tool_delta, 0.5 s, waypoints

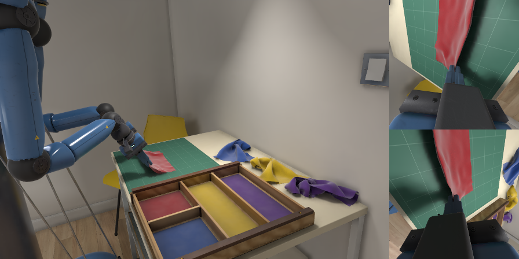R -217 441 974, 47 86 21, 79 -51 34, 2. L -295 439 1150, 47 86 21, -78 52 -34, 2. Base. Camera 1286, -2 31 95, 100 7 0

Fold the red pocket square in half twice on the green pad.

R499461511484501500501 L500540510516500500501 B500500500
